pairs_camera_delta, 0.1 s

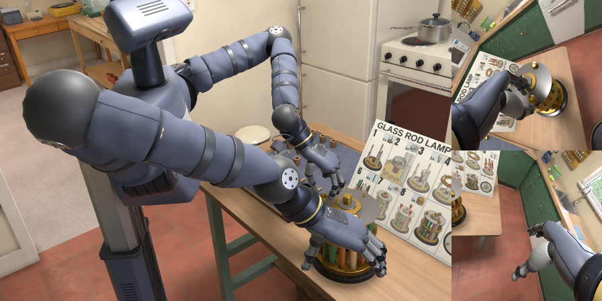R 201 196 734, 11 86 49, 99 -8 -8, 96, tips 15 -12 123, 21 106 124, 4 106 125, -13 107 122, -28 104 102. L 260 109 1119, 11 87 49, -86 -16 48, 29, tips 15 -25 124, 24 -69 126, 6 -68 125, -10 -40 66, -21 -39 60. Base. Camera 892, -11 -86 -49

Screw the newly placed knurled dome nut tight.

L: position x=-1 y=+0 z=+0 rotation rx=-0.2 ry=-5.7 rz=-3.2 grip=-1 thumb thumb_x=+0 thumb_y=+1 thumb_z=+0 index index_x=+0 index_y=+0 index_z=+0 middle middle_x=+0 middle_y=+0 middle_z=+0 ring ring_x=+0 ring_y=+0 ring_z=+0 little little_x=+0 little_y=+0 little_z=+0 | base forward=+0 left=+0 turn_left=+0.0
